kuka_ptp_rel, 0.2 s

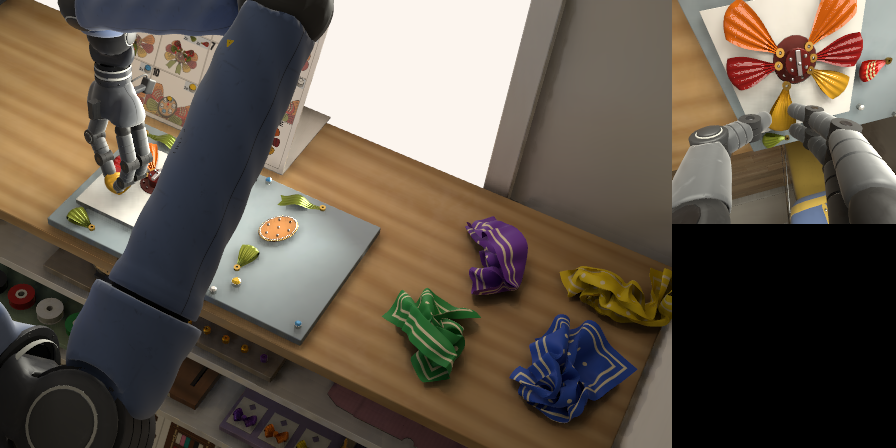R joints 124 1 -119 102 -62 39 -68, 623 128 82, -19 -12 -97, -24 -96 17, 22, tips 0 -28 177, 15 14 179, -15 18 180. Torso joints 555. Camera -436 -730 1416, 63 27 -73, 47 -88 8

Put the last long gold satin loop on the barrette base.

PTP_REL {A1 -1.61, A2 0.56, A3 0.54, A4 -1.09, A5 -0.38, A6 -0.30, A7 4.86}
GRIP(6.9)
